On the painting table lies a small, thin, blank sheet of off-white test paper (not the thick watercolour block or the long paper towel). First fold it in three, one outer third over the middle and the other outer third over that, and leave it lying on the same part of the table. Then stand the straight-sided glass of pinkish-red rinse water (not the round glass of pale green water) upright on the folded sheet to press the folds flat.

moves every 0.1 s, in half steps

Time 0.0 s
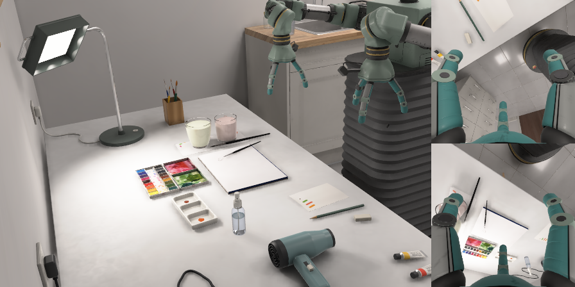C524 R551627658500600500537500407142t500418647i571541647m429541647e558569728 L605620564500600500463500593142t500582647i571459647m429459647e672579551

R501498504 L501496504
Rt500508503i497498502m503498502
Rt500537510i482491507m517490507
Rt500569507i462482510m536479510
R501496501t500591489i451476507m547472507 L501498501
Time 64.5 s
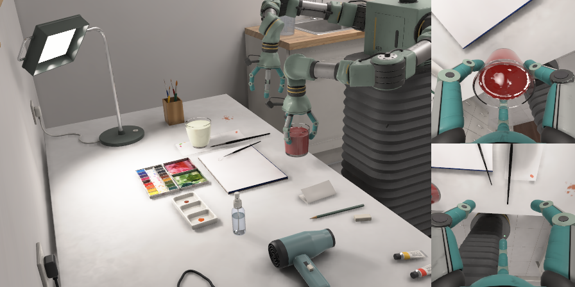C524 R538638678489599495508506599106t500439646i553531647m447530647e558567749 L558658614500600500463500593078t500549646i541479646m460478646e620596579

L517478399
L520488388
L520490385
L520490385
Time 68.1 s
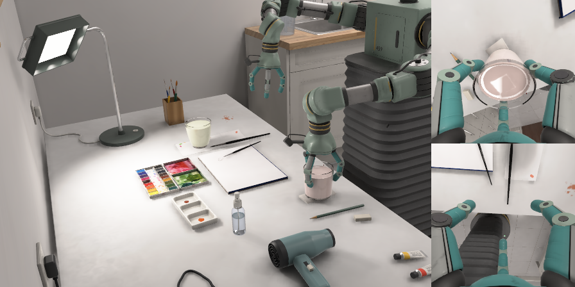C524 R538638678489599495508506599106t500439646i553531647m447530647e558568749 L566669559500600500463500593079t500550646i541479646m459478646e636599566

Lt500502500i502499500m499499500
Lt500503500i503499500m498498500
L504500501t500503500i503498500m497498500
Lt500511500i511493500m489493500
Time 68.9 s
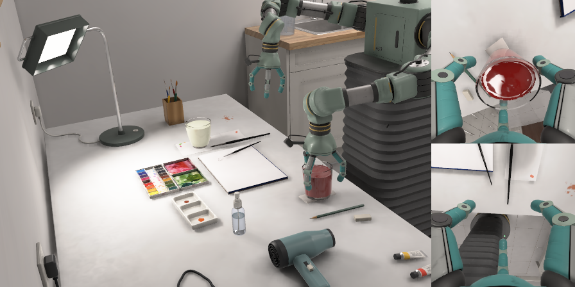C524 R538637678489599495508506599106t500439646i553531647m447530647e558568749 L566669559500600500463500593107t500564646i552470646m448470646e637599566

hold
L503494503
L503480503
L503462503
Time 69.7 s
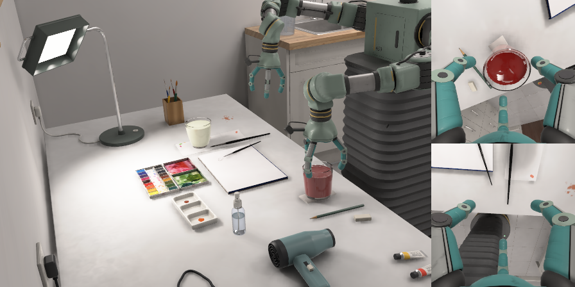C524 R538638678489599495508506599106t500439646i553531647m447530647e558568749 L567657559500600500463500593105t500561646i552470646m448470646e638592564

L547406501
L569406501
L579408499
L578416500
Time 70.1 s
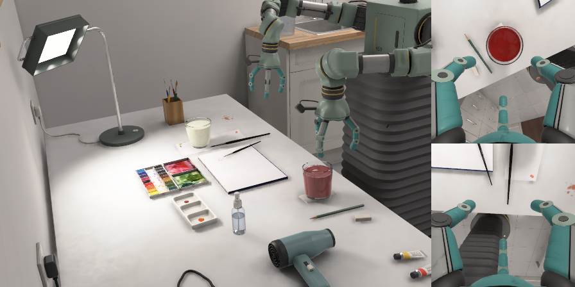C524 R538638678489599495508506599106t500439646i553531647m447530647e558568749 L576641559499600500463500593105t500561646i552470646m448470646e648583558

L564434501
L545452502
L525474503
L510486501
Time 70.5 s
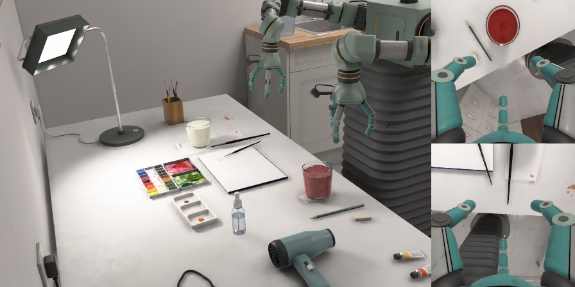C524 R539637678489599495508506599106t500439646i553531647m447530647e558568749 L585632559499600500463500593105t500561646i552470646m448470646e656578555

hold
L501496501
hold
hold
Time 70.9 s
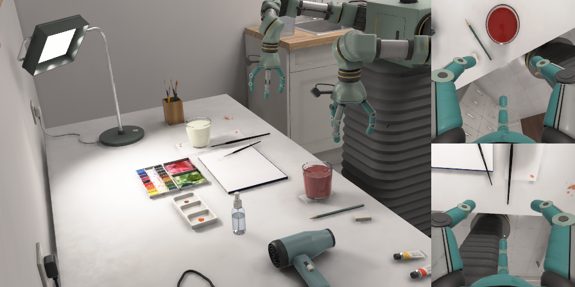C524 R538638677489599495508506599106t500439646i553531647m447530647e558568749 L585632558500600500463500593105t500561646i552470646m448470646e656578555

hold
L501496504
L500496506
hold
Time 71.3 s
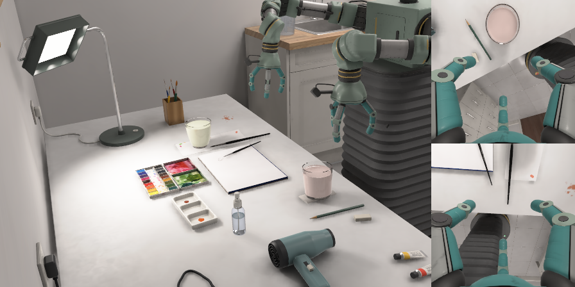C524 R538638677489599495508506599106t500439646i553531647m447530647e558568749 L586632558500600500463500593105t500561646i552470646m448470646e656578555

hold
hold
hold
hold
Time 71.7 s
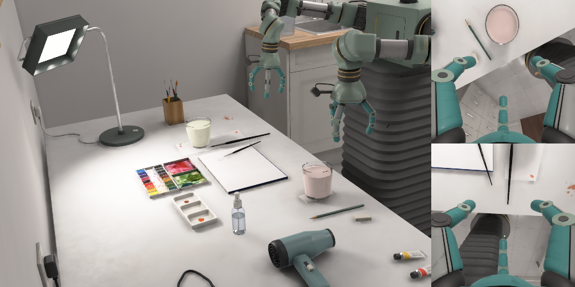C524 R538638677489599495508506599106t500439646i553531647m447530647e558568749 L585632559500600500463500593105t500561646i552470646m448470646e656578555

hold
hold
hold
hold
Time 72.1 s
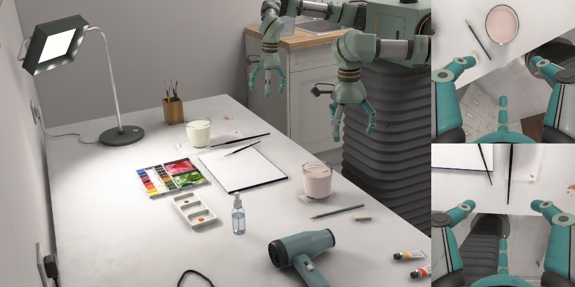C524 R538638677489599495508506599106t500439646i553531647m447530647e558568749 L585632559500600500463500593105t500561646i552470646m448470646e656578555

hold
hold
hold
hold
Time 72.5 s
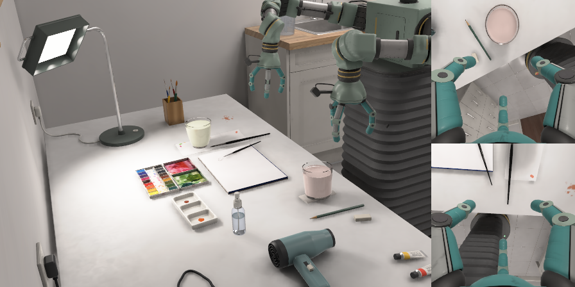C524 R538638677489599495508506599106t500439646i553531647m447530647e558568749 L585632559500600500463500593105t500561646i552470646m448470646e656578555

hold
hold
hold
hold
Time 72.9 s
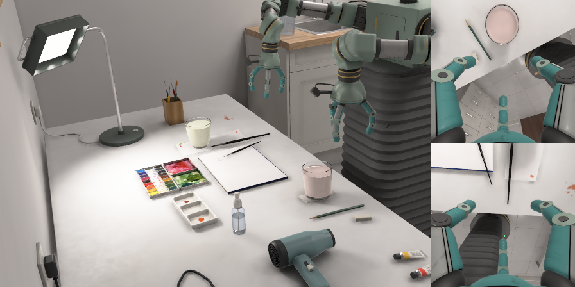C524 R538638677489599495508506599106t500439646i553531647m447530647e558568749 L585632559500600500463500593105t500561646i552470646m448470646e656578555

done
